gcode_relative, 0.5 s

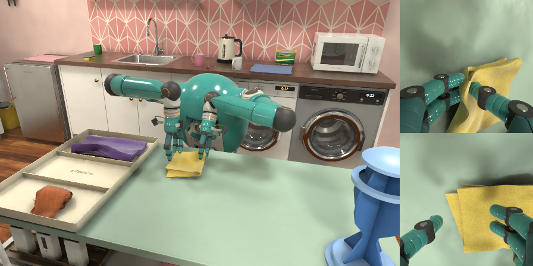R 521 -7 886, 9 5 -99, -100 0 -9, 58, tips 0 -38 145, 12 37 147, -12 37 147. L 427 77 837, 49 -5 -87, 87 2 49, 3, tips 0 10 144, 12 -10 145, -12 -9 145. Base. Camera 1433 367 1408, -88 -26 -41, -29 96 1

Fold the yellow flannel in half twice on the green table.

T1 G91 G1 X20.9 Y-1.1 Z-20.0 A0.1 B5.7 C0.0 S58.7
T2 G91 G1 X0.0 Y0.0 Z0.0 A0.0 B0.0 C0.0 S0.0
